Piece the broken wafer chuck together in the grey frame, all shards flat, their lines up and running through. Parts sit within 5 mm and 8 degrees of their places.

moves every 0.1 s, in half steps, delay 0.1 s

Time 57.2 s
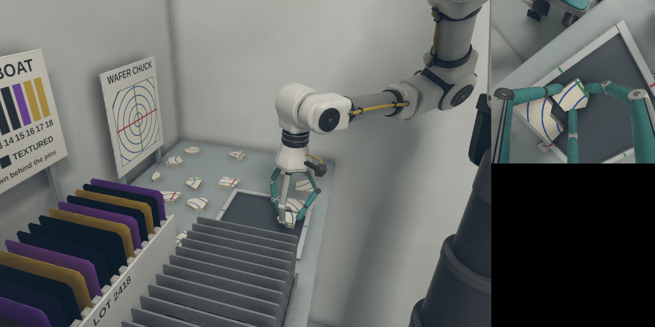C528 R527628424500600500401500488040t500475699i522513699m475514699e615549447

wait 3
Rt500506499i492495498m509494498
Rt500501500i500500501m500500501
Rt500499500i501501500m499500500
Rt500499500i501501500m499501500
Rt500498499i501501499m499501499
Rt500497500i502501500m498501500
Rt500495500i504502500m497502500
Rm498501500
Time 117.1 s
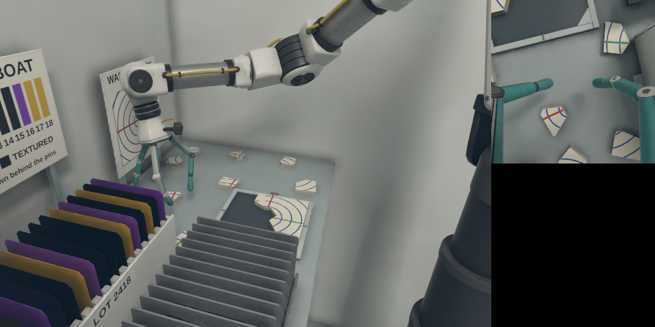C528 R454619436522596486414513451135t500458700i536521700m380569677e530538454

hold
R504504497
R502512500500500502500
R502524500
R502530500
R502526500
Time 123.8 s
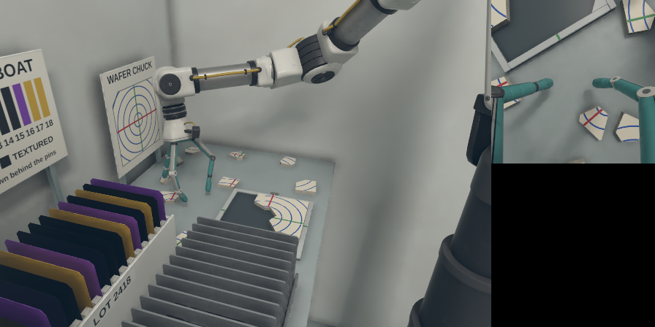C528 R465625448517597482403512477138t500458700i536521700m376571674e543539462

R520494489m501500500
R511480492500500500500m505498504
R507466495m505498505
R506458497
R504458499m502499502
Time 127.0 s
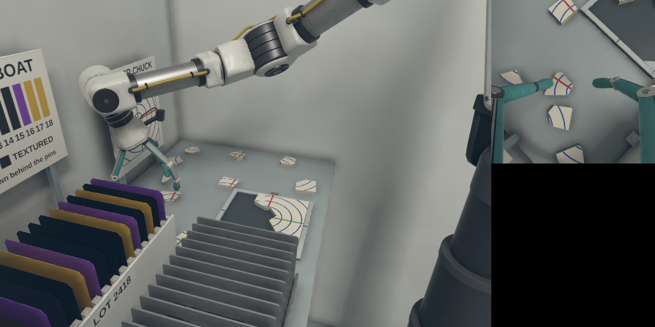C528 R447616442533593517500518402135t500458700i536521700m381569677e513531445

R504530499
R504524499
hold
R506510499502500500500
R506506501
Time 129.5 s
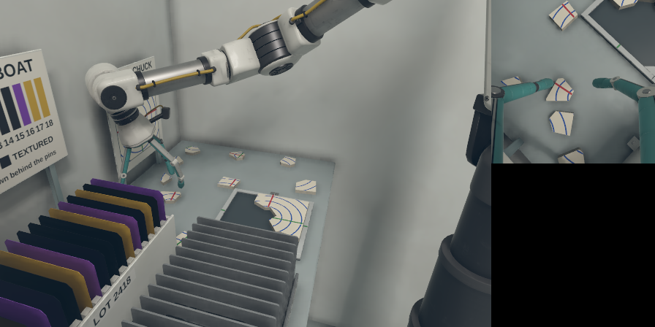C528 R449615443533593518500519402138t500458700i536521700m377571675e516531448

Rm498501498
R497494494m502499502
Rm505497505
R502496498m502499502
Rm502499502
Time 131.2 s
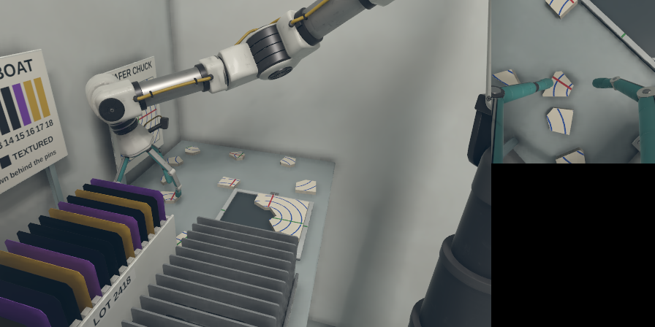C528 R448621442531594517499518402135t500458700i536521700m381569677e514532444

R506508501m500498501
R513506504m501497502
R519506507m503496503
R522504511m505495505
R522502511m507494507
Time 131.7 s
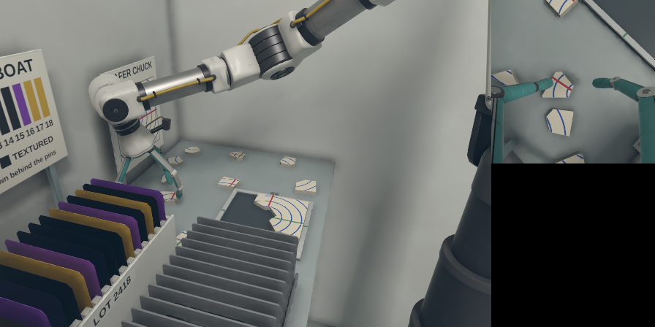C528 R448622443530594516499517401138t500458700i536521700m376571673e515533446

R518500509m512492510
R515486506m515492513
R511472504m518492514
R511462502m517494513
R506460499m509499506
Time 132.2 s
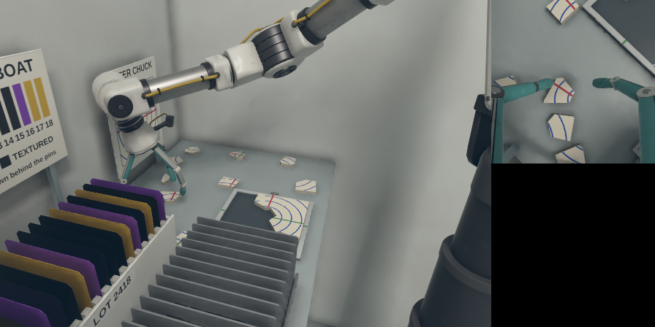C528 R451620444531594517499518402128t500458700i536521700m389564684e517532448

R504468497m494504495
Rm487506491
Rm488504491
Rm494502495
hold
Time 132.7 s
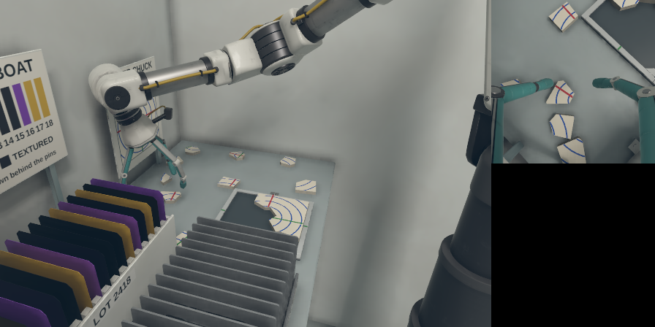C528 R451615444533593517499519402134t500458700i536521700m382568679e517531449

hold
R506496489500508500500m499500499
R508496476498520502500
R513496453499544504500
R518496436499564504500
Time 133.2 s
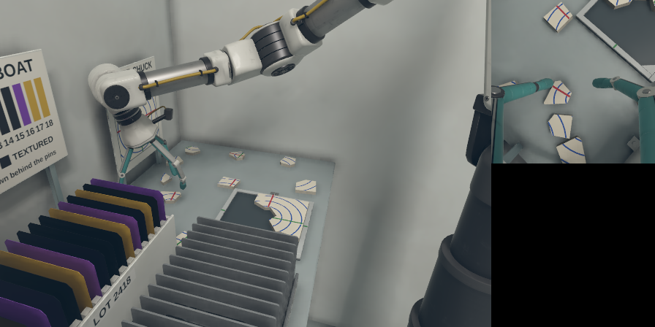C528 R451615442533593515493518402135t500458700i536521700m381569677e517531449

R522496422498580502500
R523494417498586500500e511516492
R522494423500580498500e508506501
R518494434499568496500e504502501
R514494451499550494500
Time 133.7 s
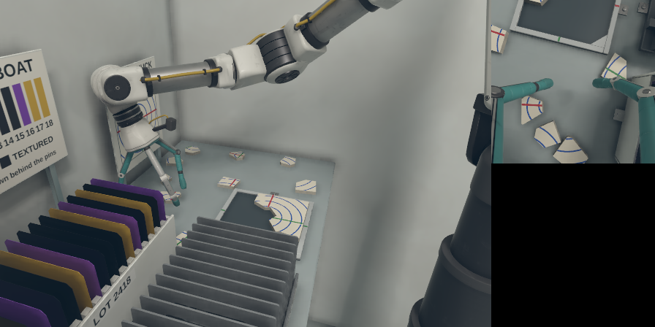C528 R455615426535594497445518418135t500458700i536521700m380569677e520535447

R511496466499534496500
R509496478
hold
hold
hold
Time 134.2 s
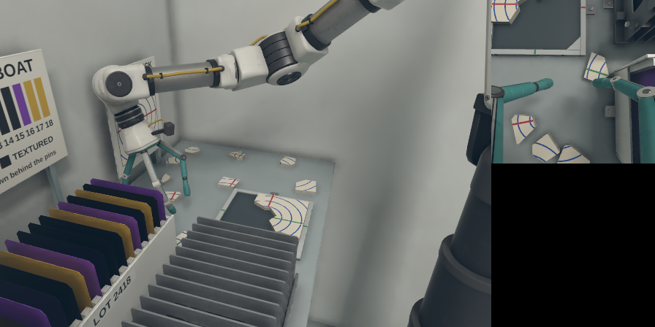C528 R457615421536593490431519430135t500458700i536521700m380569677e521536447

hold
R502502498
R502508498
R502520498498502500500
R502528500
R502530500
R502528500
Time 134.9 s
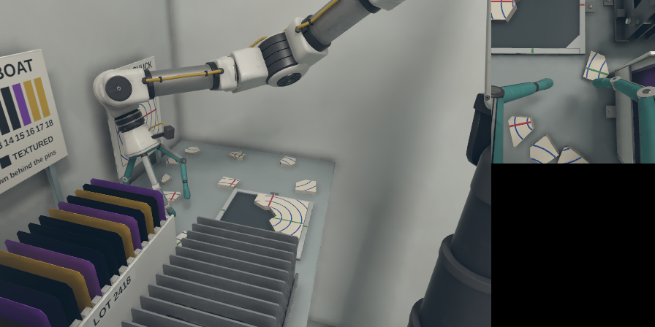C528 R456617420536593488430518431135t500458700i536521700m380569677e521537446

R502522498500500500500
R502516498
Rm501501501
hold
R502508498m504500503
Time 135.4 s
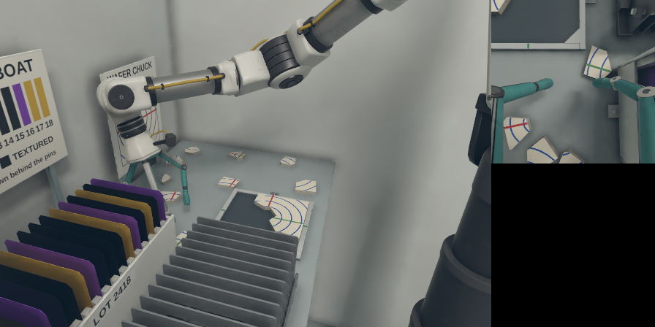C528 R456621420533594489429517431136t500458700i536521700m379569675e521538446

R497506494m506499505
R492506491m508497506
R490506487m508497506
R490506487m507499504
R494504487m506502502
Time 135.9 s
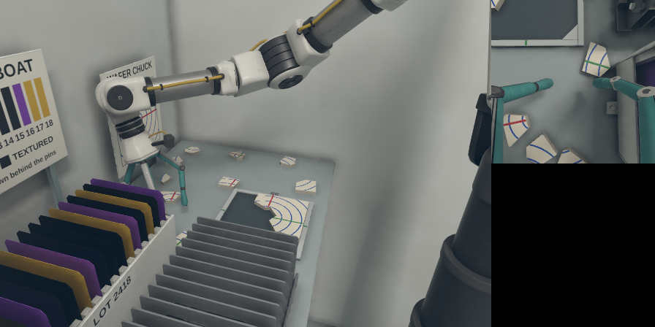C528 R454621420532594489429517432134t500458700i536521700m382566679e520538445

R498492490m504505500
R503476493m501508498
R505464495m499507498
R504460497m498502499
R504468497m497497500
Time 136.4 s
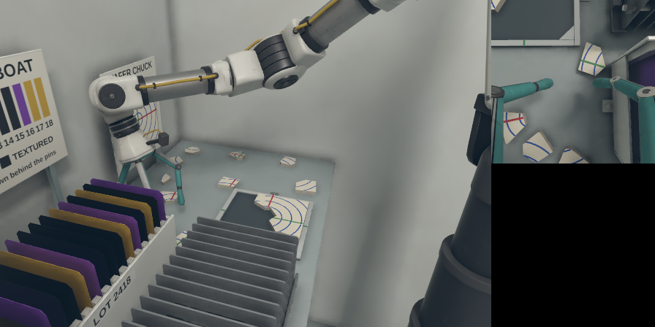C528 R453619419535593489430518431136t500458700i536521700m383574677e518537443

Rm498495501
hold
hold
hold
Rm501499500
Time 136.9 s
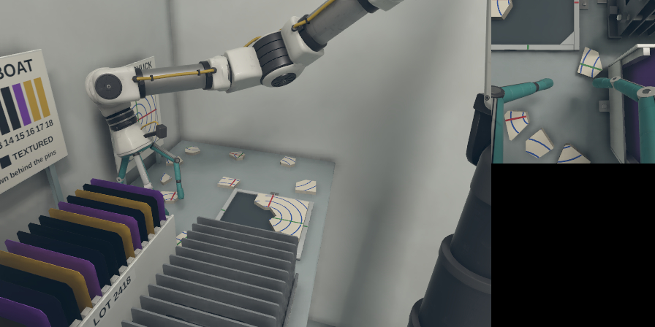C528 R453615418536593488430518431136t500458700i536521700m380570677e517536444

Rm505497504
Rm515491512
Rm520488515
Rm520488514
Rm521488512
Rm522488510
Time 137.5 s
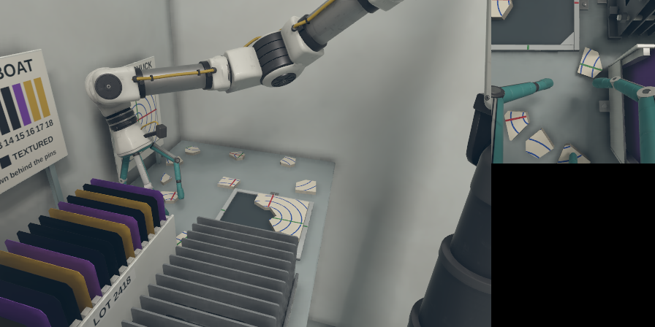C528 R453615418536593488430518431119t500458700i536521700m401557693e517536444

Rm521488509
Rm516491505
Rm512493503
Rm508495501
Rm507495501
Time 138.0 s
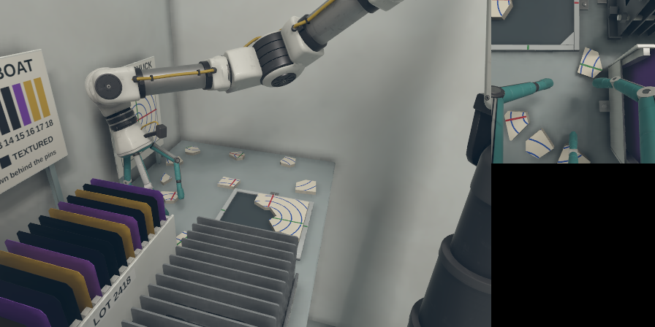C528 R453615418536593488430518431097t500458700i536521700m431540705e517536444

Rm507496500
Rm507496500
Rm506497499
Rm506496499
R500496500t500503500i497499500m483510494
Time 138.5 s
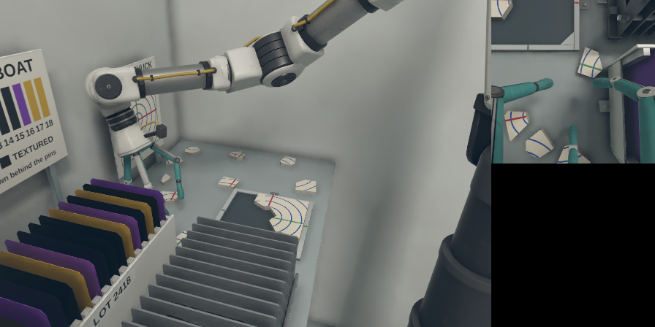C528 R453615418536593488430518431087t500458700i536521700m443533706e517536444

R490498504503500504500t500505500i495498500m486508495
R473502508504500510500t500505500i495497500m494504496
R444508517507500521500t500504500m506497499
R417512526511502531500m508495499
R396514531512502539500m509495500
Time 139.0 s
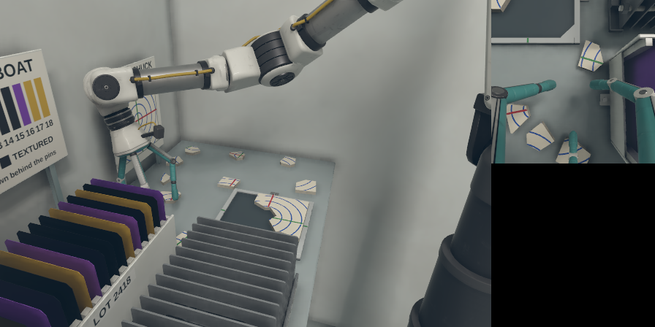C528 R449616420532594490429517431086t500463700i531518700m435538700e516535443

R390516534515502540500m509495500
R398516533514502538500m510494500
R413518528512500535500m509495500
R440520520508500527500m510494500
R465520510505500519500m510494500
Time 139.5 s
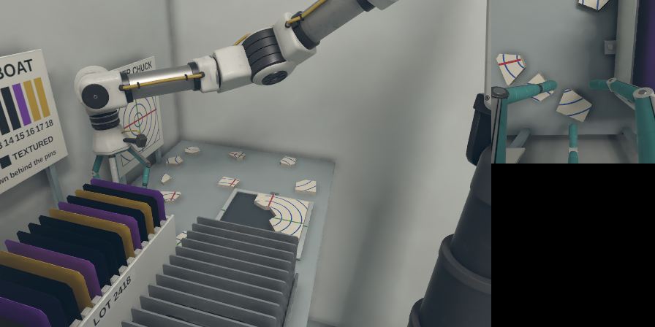C528 R427620427509600498426505433073t500464700i531518700m450529700e512534439

R486514502504500512500m510494500
Rm510494500
Ri499500500m501500500
Rt500505499i493496498m504497499
Rt500500499i500500499m505497500
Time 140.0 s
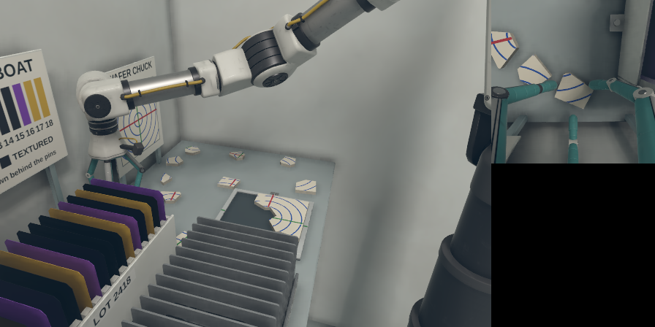C528 R421624429500600500426500433063t500464700i531518700m464521700e512535438

Rt500498500i502501500
R504498499
R504502499
R504510499
R504520499
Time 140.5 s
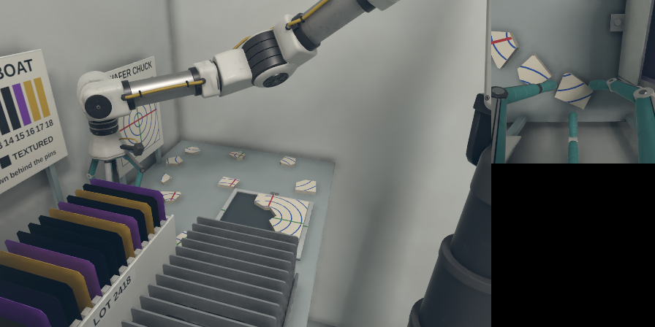C528 R421624429500600500426500433059t500464699i531518699m469518700e512535438

R502526500
R502522500
R502516500
hold
hold
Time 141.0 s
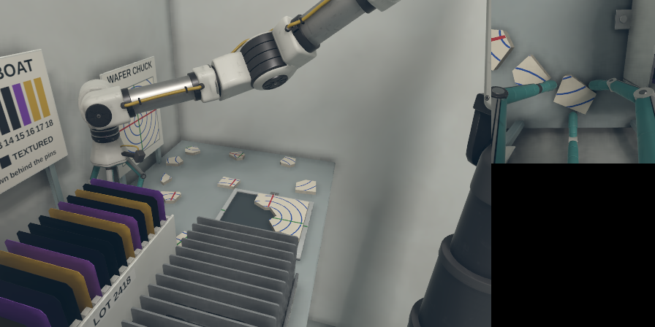C528 R421628429500600500426500433059t500464699i531518699m469518700e512535436

hold
hold
Rt500505500i496498500m505497500
hold
Rt500505500i496498500m505497500
Rt500501500i500500501m501500500
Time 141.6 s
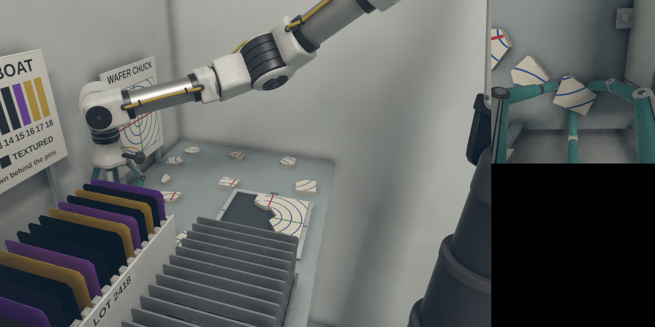C528 R421629429500600500426500433052t500468700i528516699m472516700e512536436

Rt500505499i493496499m507496498
Rt500510497i486492496m514492496
Rt500514496i481489494m519489494
hold
R504488497
R504470497500498500500
R523456492500486500500m519491495
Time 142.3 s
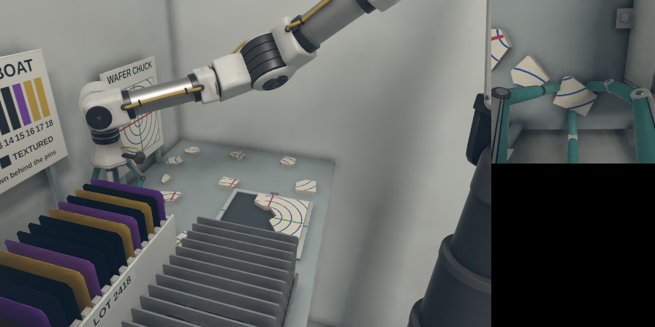C528 R421629429500600500426500433047t500471698i527515699m473515699e512536436

R558446483500464500500
R597454474500442500500
R626468465498428500500
R641482459498420500500
R647492456500418498500
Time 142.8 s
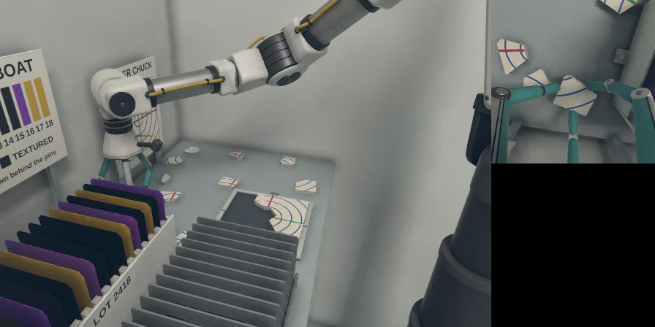C528 R433621426499600501445500417047t500471698i527515699m474515699e522536449

R649496454500416498500e575470585
R649498456499416496500t500511498i481491495
R649498456497416496500
R649498456497418496500
R647496456498418498500
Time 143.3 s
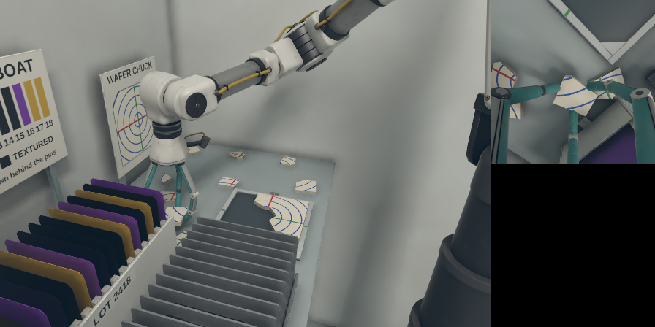C528 R461621417499600500499500400047t500471699i527516699m474515699e538531466

R647496456500418498500
R647496456500418498500
R647498456500418498500
R647498456500418498500
R647498456498418498500
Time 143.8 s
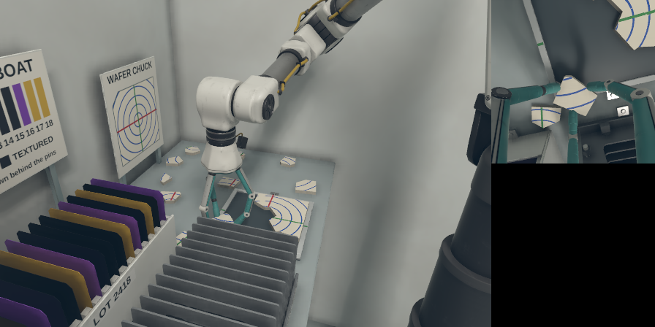C528 R490621409500600500553501415047t500471699i527516699m474515699e547523476

R637500460500422498500
R624504464500430498500
R595510471500446498500
R562516480498462498500
R535516488498476498500
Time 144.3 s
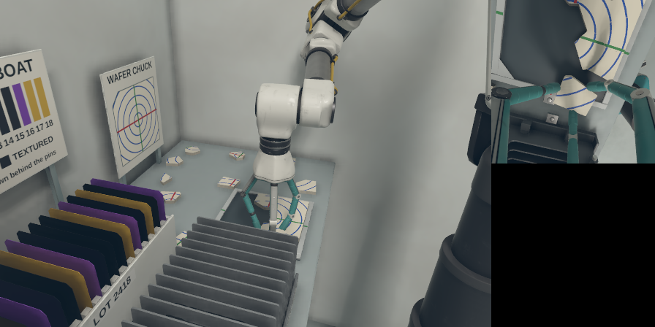C528 R515621402500600500587500452047t500471699i527516699m474515699e552520479

R515512493i481491494m519492495
hold
hold
hold
hold
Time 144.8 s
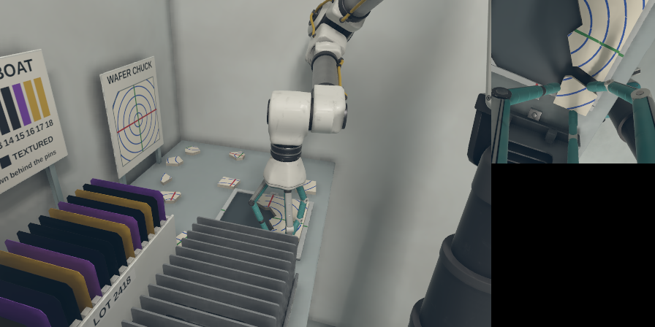C528 R519624400501600499592499461047t500471699i527516699m474515699e553521479

hold
hold
R500498500
hold
hold
R502498498500500502500
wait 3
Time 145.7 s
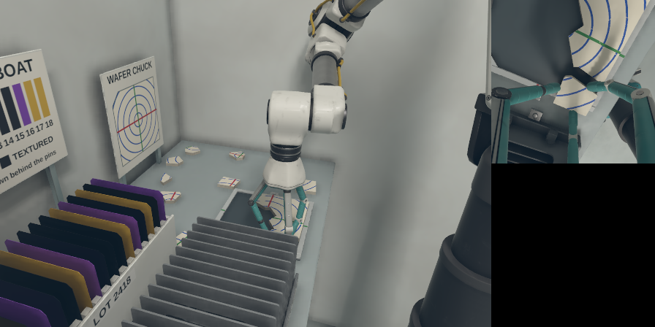C528 R519624400500600499592499461047t500471699i527516699m474515699e553521479

R498504500502500500500
R496508501i480492494m520493495
R496514501
R498514500
R500510500500498502500
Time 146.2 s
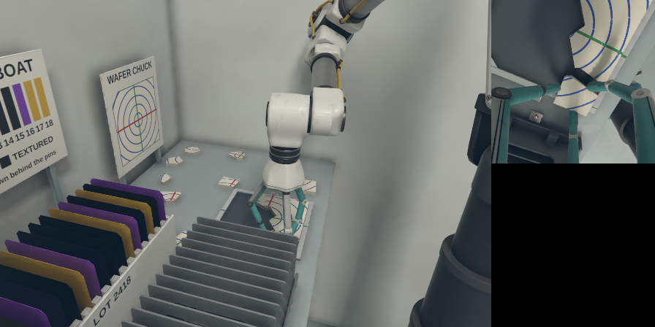C528 R519625401500600500592500461047t500471699i527516699m474516699e553522478

hold
R502500498
hold
hold
Rt500505499i490496498m510496498
Rt500499500i500500501m500500501
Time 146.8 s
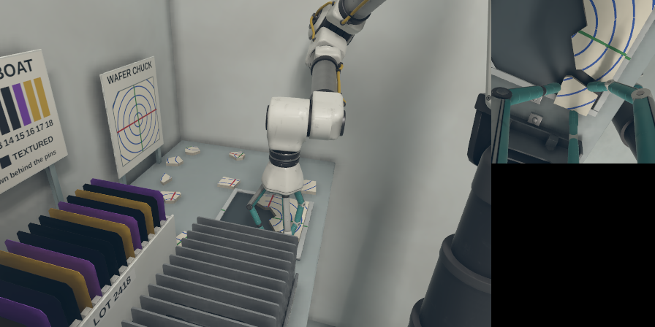C528 R518627401500600500592500462047t500471699i527516699m474516699e554523478

Ri501500500m499500500
Rt500499500i501501500m499501500
Rt500498500i501501499m499501499
Rt500497500i502501500m498501500
Rt500497500i502501500m497502500
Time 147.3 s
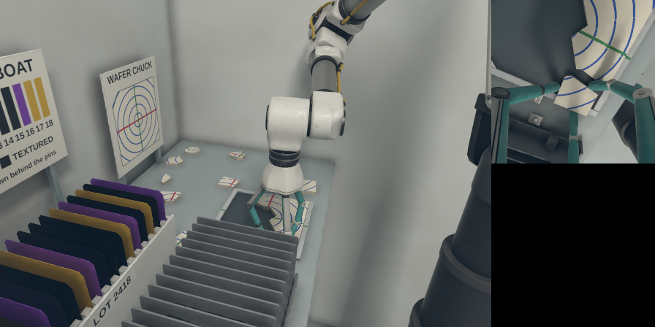C528 R518627401500600500592500462053t500469699i530518699m472517699e554523478

Rt500497500
Rt500497501m498501500
Rm499500500
R501496496504496497500
R503496493507488493500
R502494489512480488500
R502494489514474484500
